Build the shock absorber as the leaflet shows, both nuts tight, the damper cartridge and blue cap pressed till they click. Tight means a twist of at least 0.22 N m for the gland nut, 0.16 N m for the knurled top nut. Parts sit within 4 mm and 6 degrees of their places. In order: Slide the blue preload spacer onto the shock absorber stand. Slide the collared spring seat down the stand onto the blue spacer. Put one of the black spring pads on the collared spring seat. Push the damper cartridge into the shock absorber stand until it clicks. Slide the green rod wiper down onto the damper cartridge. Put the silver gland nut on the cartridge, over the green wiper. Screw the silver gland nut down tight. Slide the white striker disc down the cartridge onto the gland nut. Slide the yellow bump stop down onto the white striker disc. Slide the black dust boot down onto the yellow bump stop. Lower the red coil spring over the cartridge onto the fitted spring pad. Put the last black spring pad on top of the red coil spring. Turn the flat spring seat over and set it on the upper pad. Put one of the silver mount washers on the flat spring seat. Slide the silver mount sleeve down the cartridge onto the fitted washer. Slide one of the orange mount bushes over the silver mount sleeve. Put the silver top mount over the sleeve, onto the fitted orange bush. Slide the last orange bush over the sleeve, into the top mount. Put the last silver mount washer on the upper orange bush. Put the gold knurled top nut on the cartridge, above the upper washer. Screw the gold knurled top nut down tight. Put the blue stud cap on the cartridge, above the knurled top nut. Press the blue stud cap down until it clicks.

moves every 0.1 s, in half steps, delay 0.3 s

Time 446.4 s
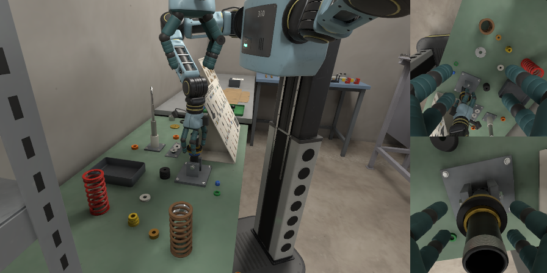C524 R492596443498600503536498593067t518459631i519543631m481543631r481458631e468495497 L495514371496600499402496480055t519536631i519464631m481464631r481536631e559480334

hold
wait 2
R502482504
R502462504
R502436504
R496420506
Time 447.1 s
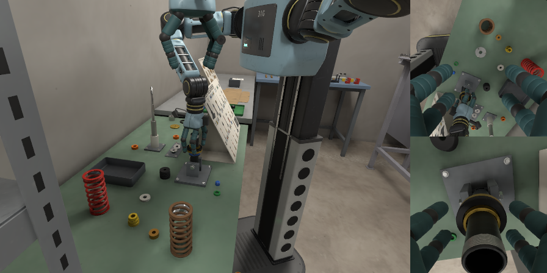C524 R492595443498600503537498593064t518460631i519540631m481540631r481460631e468495497 L495514371496600499402496480055t519536631i519464631m481464631r481536631e559480334

R470418520500496500500
R440424536500492500500t500506500i500494500m500494500r500506500
R416430554500482500500t500512500i500488500m500488500r500512500
R406432564500472500500t500502500i500496500m500496500r500504500
R404432574500466500500t500510498i500484497m500483497r500517497
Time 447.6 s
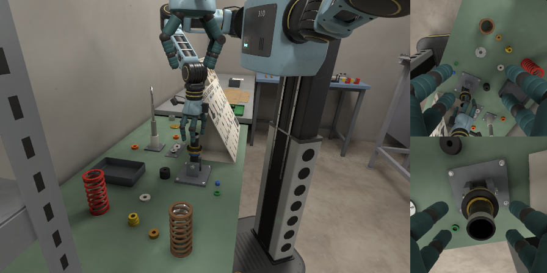C524 R490583445498600502536499593064t518460631i519540631m481540631r481460631e466488501 L495514371496600499402496480055t519536631i519464631m481464631r481536631e559480334

R408430578500462500500t500503500i500497500m500497500r500503500
R412430584502462500500t500513498i500484497m500484497r500516497e522458602
R416432588502462500500t500500501i500502501m500502501r500498501
R418432592502462500500i500503501
R418430594500462500500
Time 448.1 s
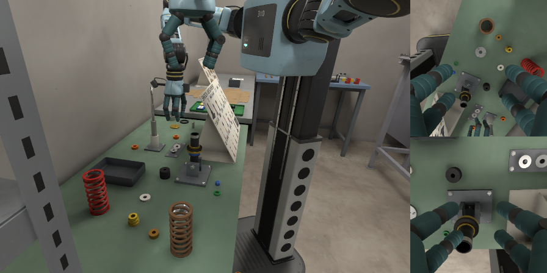C524 R471569457498600501517499599038t518472631i519527630m481526630r481474630e466479521 L495514371496600499402496480055t519536631i519464631m481464631r481536631e559480334

R420430598500460500500
R422432600502460500500
R422436602502462500500
R424440602502462500500e540498564
R430450598502464500500
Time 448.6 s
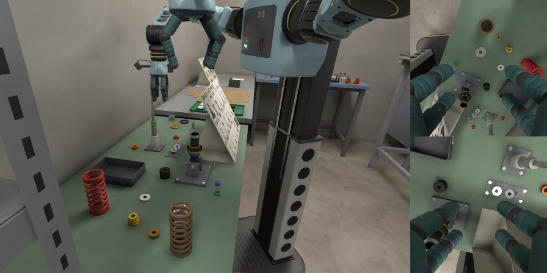C524 R454556475497600500490500600039t518472631i519528631m481528631r481473631e473474541 L495514371496600499402496480055t519536631i519464631m481464631r481536631e559480334

R438464590502468500500
R452488574502474500500
R466506556502480502500
R480512534
hold
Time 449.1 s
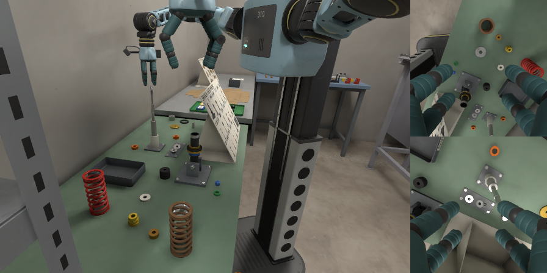C524 R439546493498600499467500594040t518472631i519528631m481528631r481472631e481474555 L495514371496600499402496480055t519536631i519464631m481464631r481536631e559480334

hold
hold
hold
R502514502
R500532504e494518498
R500552506e492526498
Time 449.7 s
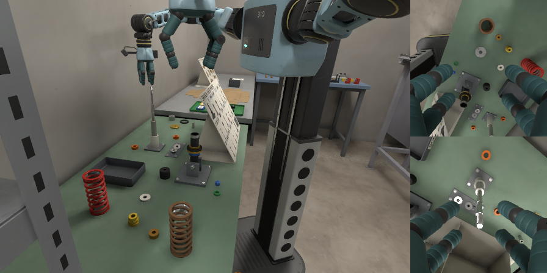C524 R435547498497600500460499592040t518472631i519528631m481528631r481472631e483476557 L495514371496600499402496480055t519536631i519464631m481464631r481536631e559480334

R500566506
R502574504
R502578502
R502574500
R502566498
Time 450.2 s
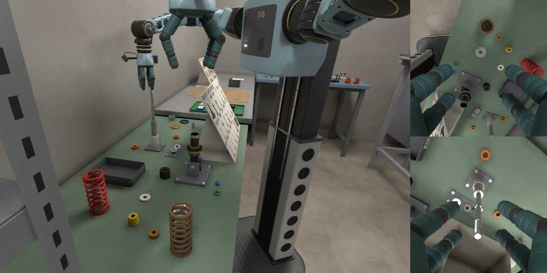C524 R435555499497600500460499592040t518472631i519528631m481528631r481472631e481480557 L495514371496600499402496480055t519536631i519464631m481464631r481536631e559480334

R504552498
R504538500
R504524500
R504512502500500500500e496516496
Re500516502
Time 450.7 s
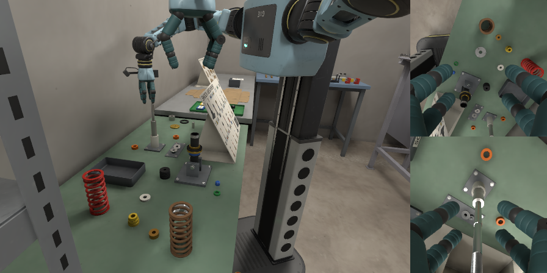C524 R435569499497600500460499592040t518472631i519528631m481528631r481472631e479484554 L495514371496600499402496480055t519536631i519464631m481464631r481536631e559480334

R502502500
hold
R502500500
hold
Rt500506500i500495500m500495500r500505500
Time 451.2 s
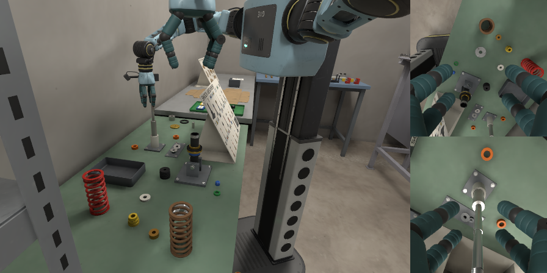C524 R435571499497600500460499592040t518472631i519528631m481528631r481472631e479486555 L495514371496600499402496480055t519536631i519464631m481464631r481536631e559480334

hold
Rt500506500i500495500m500495500r500505500
Rt500506500i500495500m500495500r500505500
Rt500506500i500495500m500495500r500505500
Rt500506500i500495500m500495500r500505500
